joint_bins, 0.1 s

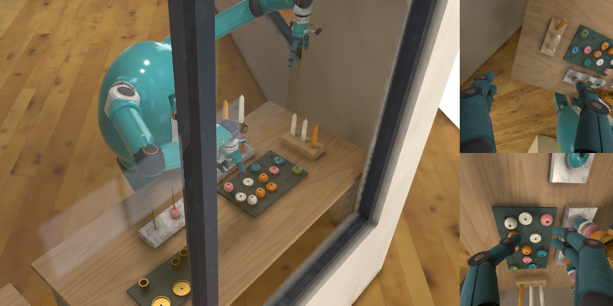R joints 85 63 -74 116 94 -74 -97, 401 -133 157, -1 18 -98, -98 21 5, 49, tips 0 -34 146, 12 33 147, -12 32 147. L joints 94 81 -52 89 -76 115 -55, 445 367 394, 0 0 -100, 0 -100 0, 126, tips 0 75 145, 12 -74 147, -12 -74 147. Torso joints 479. Base. Camera 963 -1331 1432, -32 67 -67, 90 44 1

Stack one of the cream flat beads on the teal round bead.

132 114 123 120 123 125 144 99 128 128 128 128 128 128 128 128 128 127 128 128 128 128 128 128 255 128 128 128 128 128 128 128 128 128 128 128 128 128
